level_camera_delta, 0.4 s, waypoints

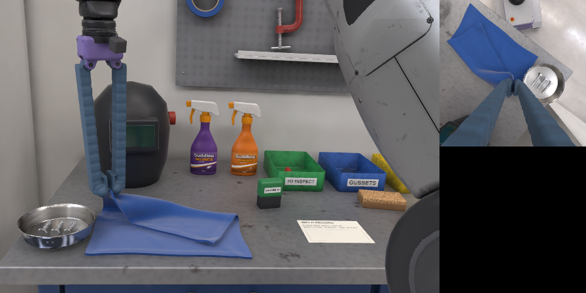R -226 337 833, 2 100 2, -83 3 -55, 4. Camera 435, 1 28 96, 100 -5 0

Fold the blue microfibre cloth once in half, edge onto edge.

R515500435497478501497
